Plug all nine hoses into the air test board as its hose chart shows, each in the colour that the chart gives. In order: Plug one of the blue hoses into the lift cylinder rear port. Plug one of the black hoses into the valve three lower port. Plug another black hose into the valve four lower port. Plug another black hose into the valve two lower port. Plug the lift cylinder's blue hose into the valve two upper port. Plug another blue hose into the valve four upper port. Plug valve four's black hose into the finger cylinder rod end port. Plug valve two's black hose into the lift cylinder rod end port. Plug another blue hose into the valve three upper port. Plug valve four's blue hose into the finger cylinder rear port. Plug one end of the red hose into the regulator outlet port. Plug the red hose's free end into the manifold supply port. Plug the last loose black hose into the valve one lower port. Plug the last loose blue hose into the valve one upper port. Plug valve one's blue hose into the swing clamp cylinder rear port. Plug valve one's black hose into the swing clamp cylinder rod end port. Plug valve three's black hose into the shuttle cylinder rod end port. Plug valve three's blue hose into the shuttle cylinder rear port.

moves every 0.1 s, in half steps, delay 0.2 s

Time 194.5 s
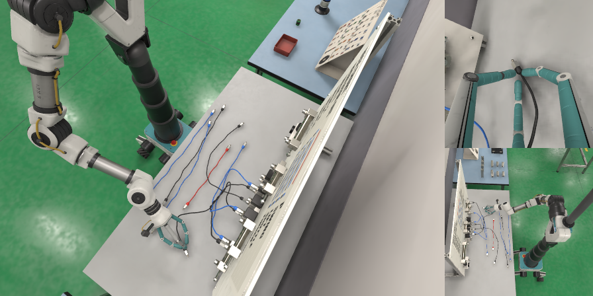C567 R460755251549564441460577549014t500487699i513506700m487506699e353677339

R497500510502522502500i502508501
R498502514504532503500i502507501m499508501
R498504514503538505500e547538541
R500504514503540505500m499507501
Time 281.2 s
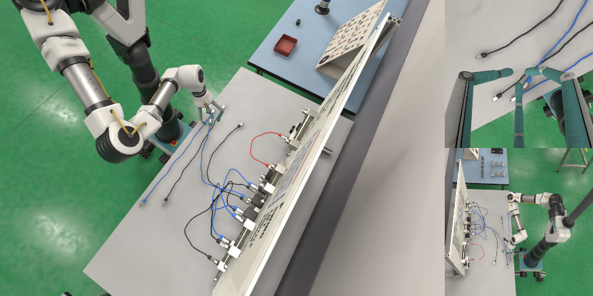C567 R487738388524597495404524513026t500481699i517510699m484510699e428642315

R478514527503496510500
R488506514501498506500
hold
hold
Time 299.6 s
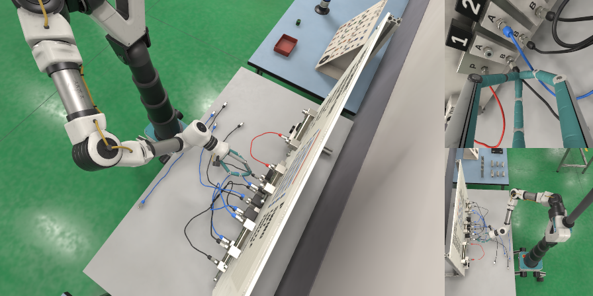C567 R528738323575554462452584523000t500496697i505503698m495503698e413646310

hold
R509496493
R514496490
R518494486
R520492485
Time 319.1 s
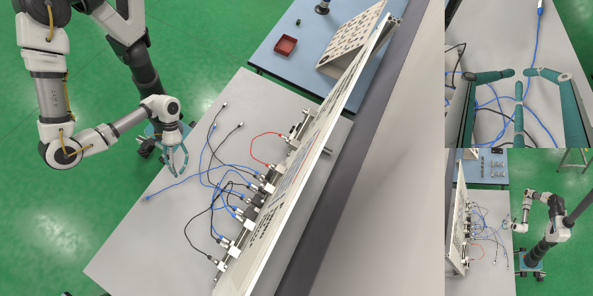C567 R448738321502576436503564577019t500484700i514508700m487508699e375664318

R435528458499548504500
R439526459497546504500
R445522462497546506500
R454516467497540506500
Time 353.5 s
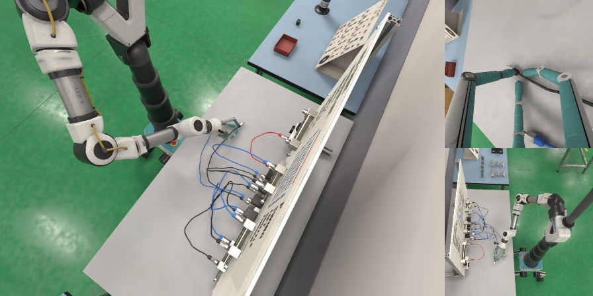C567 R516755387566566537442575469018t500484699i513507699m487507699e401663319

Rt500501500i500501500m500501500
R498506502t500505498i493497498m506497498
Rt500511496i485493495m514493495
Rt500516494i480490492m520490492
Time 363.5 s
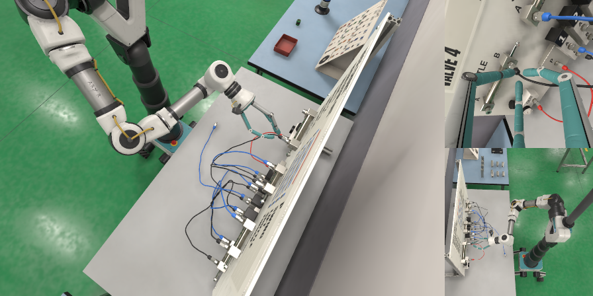C567 R546688346573545448464589527018t500485700i513508700m487508700e423663328

R438484552499482504500
R422498568499470506500
R408514578499462508500
R401524583499456510500
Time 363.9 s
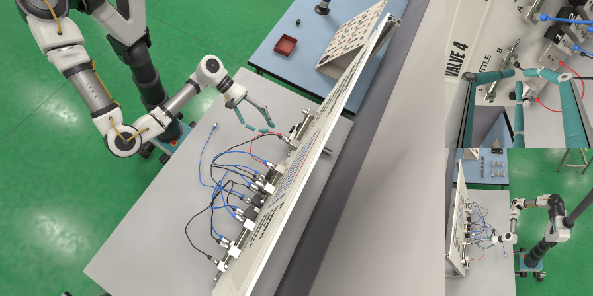C567 R539685352575546453461589524018t500485700i513508700m487508700e420663326

R402538577499454510500
R410550566499452510500
R416566553501452510500
R421574541500452512500
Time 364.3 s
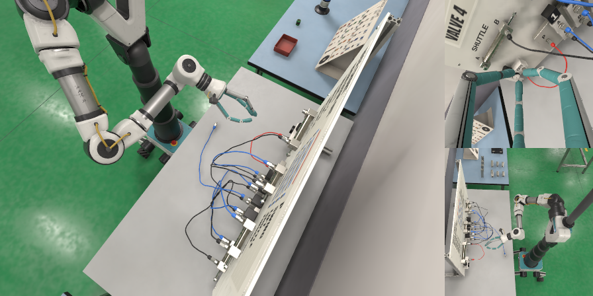C567 R524690366582550472452587513018t500485700i513508700m487508700e407663320

R424580534500450512500
R427584532500450512500
R429586532501450510500
R429584530499452510500
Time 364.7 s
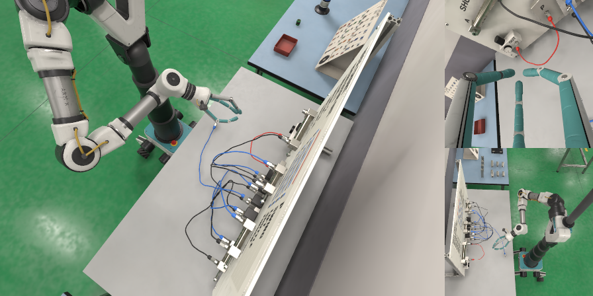C567 R511703374583555494445583498018t500485700i513508700m487508700e392658313

R432582527499452510500
R434582521499452510500
R438582509501454510500
R444582498501458510500
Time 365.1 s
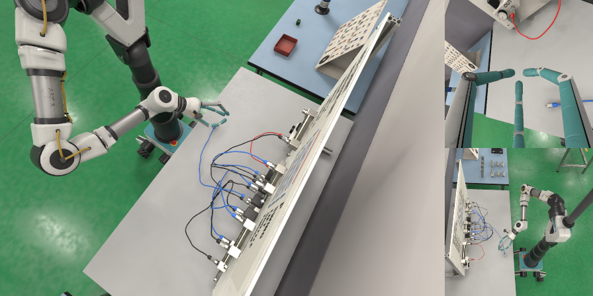C567 R499717380579560516443580482018t500485700i513508700m487508700e381653309

R447580488501460510500
R452580485499460510500
R454576483499462510500
R456572484499464508500
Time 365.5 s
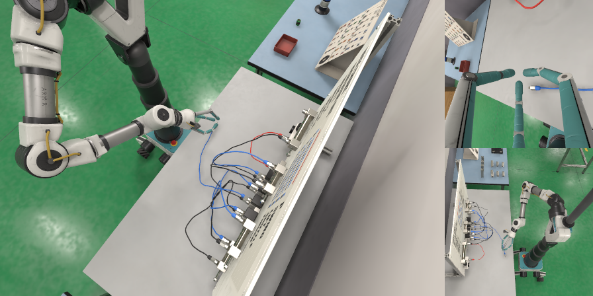C567 R490731381569563534445577469018t500485700i513508700m487508700e376648306

R464558487501472508500
R475542490499478506500
R486522496
R494510499
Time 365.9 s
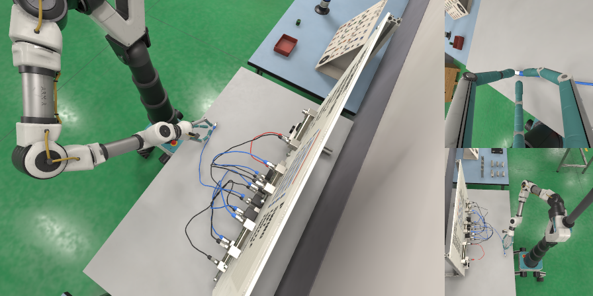C567 R482743379559566546448575459018t500485700i513508700m487508700e377645304

hold
hold
R500498502500500500500
hold
hold
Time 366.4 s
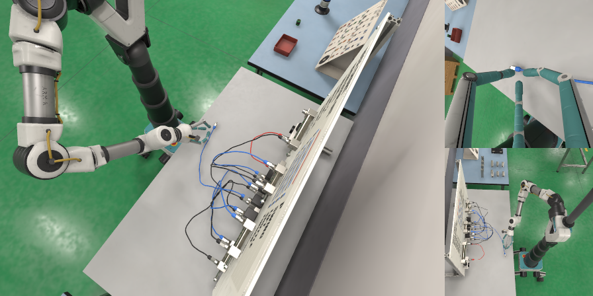C567 R481745378556567548449574456018t500485700i513508700m487508700e379644304

R505506507500498500500
R510514512500496500500
R518524519502494498500
R523532524502492498500
R523536524502492498500
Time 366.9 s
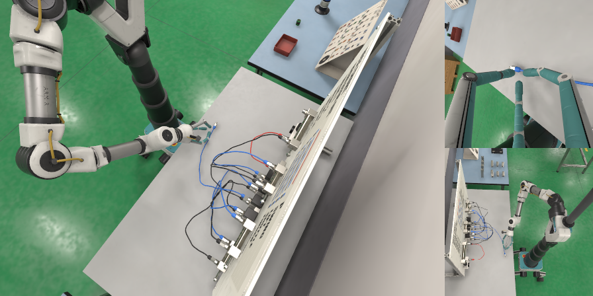C567 R482747379556567549450574456018t500485700i513508700m487508700e380645304

R523536522500492498500
R516530514
R509522509
R501514506
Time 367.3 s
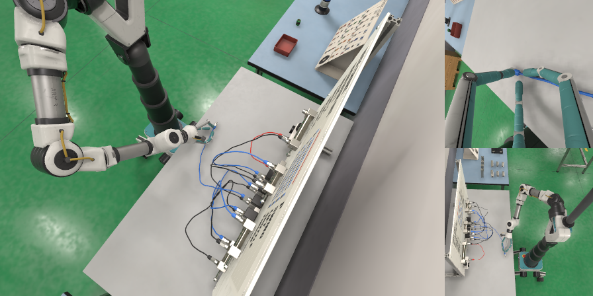C567 R485753383554566553453575454018t500485700i513508700m487508700e384650307

R499508504500500500500t500503500i498498500m503498500
R500504502t500505500i496498500m505497500
R502504502t500505500i496498500
R500504502t500502499i497499499m503499499
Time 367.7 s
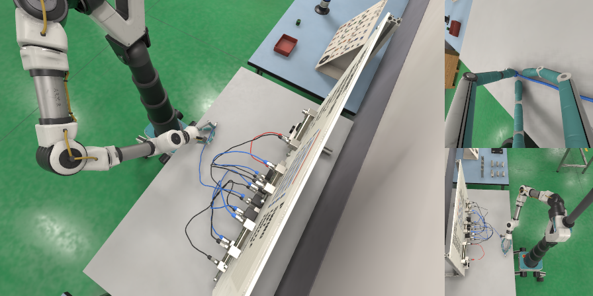C567 R486755383554565553453576454014t500486700i512506699m488506699e385653309

R500504502t500508497i490495496m510495496
Rt500513495i483492493m517492493
Rt500515494i480490491m520490491
Rt500512495i483491493m518491492
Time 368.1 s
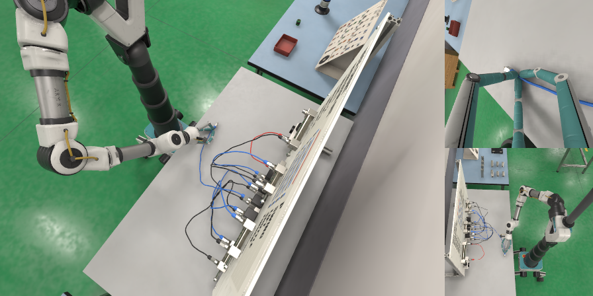C567 R486756383554565553453576454002t500493698i507503698m493502698e385654309

Rt500514494i480490491m521489490
Rt500515494i480489490
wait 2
R499492504
R499484504500502500500
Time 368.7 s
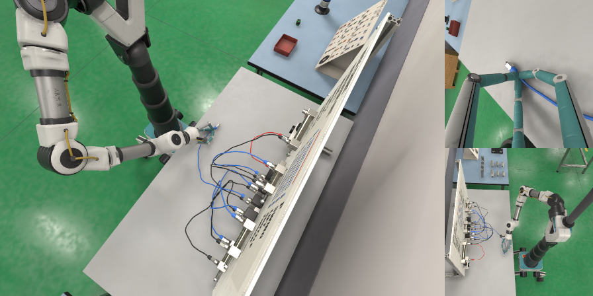C567 R486756383554565553453576454000t500495697i505502697m494502698e385654310

R501462504500508500500m521489490
R501440504500516500500
R505414505500528498500
R507398507500536498500
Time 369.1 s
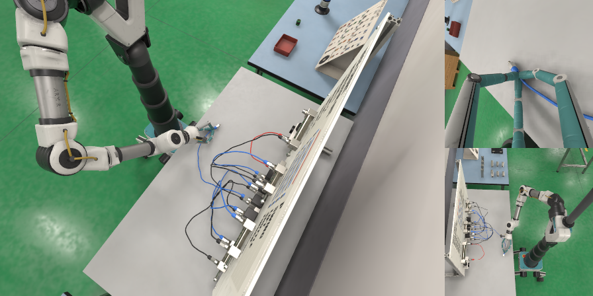C567 R486754383555565552453576455000t500495697i505502697m494502698e384653309

R513392506500542498500
R518392505500546498500e467488493
R523394505500546498500e476500501
R525396506500548498500i480489490e487510506
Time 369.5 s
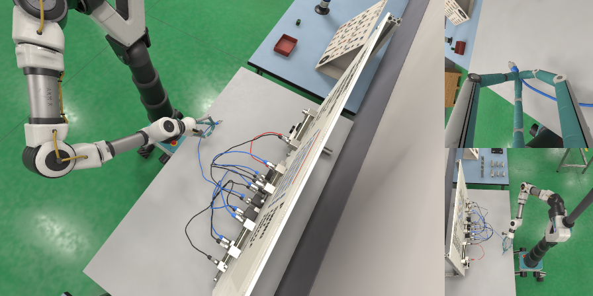C567 R488739383563565542446576464000t500495697i505502698m494502698e380648306

R527398506500548498500e503514508
R529400506500548498500
R536404505498548498500
R542410504498546498500
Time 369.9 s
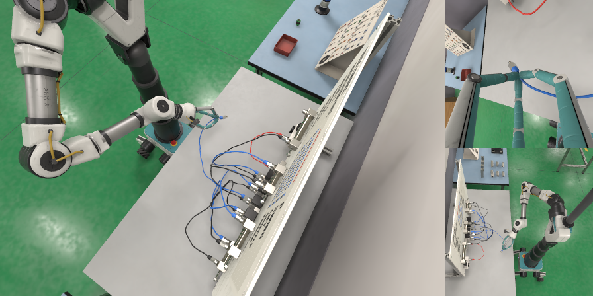C567 R492722382573565524439576480000t500495697i505502698m495502698e378648306

R556424506498544498500
R568438506498542498500
R580448507498540498500m521489490
R588454509498540498500
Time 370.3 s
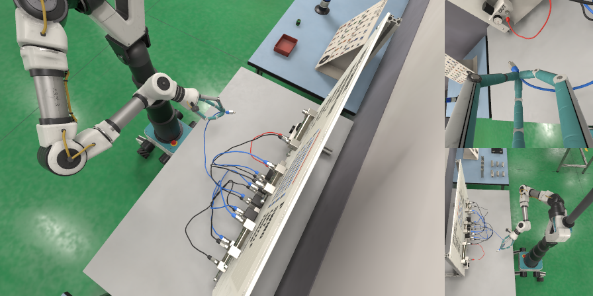C567 R499708381577564504436577496000t500495697i506502698m495502698e387654309

R592456509500540498500
R594458509500540498500
R592458509500540498500
R592458509498540498500
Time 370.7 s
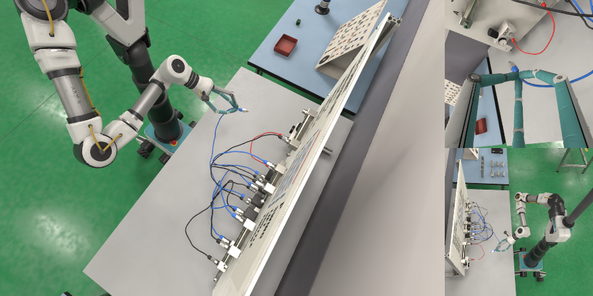C567 R513700380577563487438578510000t500495697i506502698m495502698e405661318

R590458509498538498500
R584462508500534498500
R566468507500528500500
R546476505500520500500
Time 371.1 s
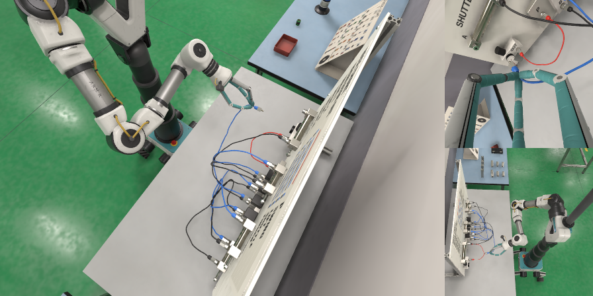C567 R528694380572562470442578524000t500495697i506502698m495502698e424665330

R526484504
hold
hold
hold
